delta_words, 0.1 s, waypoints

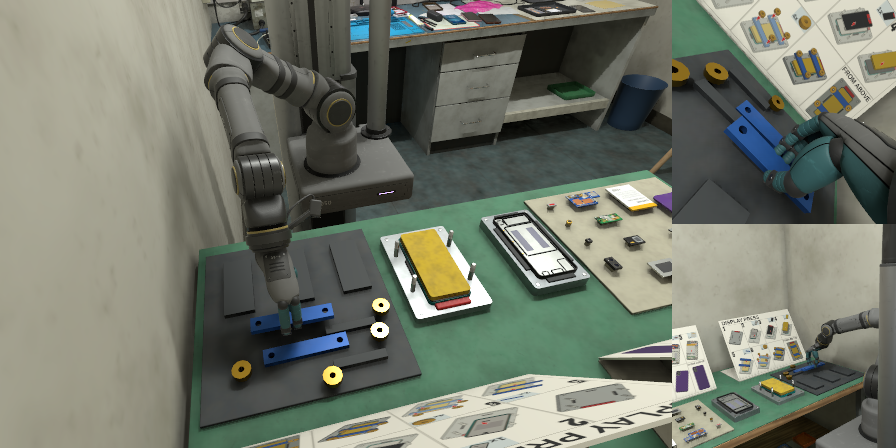R -87 499 356, 0 100 0, 21 0 -98, 19, tips 13 24 104, 18 56 105, 3 56 105. Base. Camera 1337, -2 66 75, 100 4 0

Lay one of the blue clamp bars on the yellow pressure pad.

R right 22 up 42 away 6 cw 1 close 15t502517494i499490497m500494497 B500499500
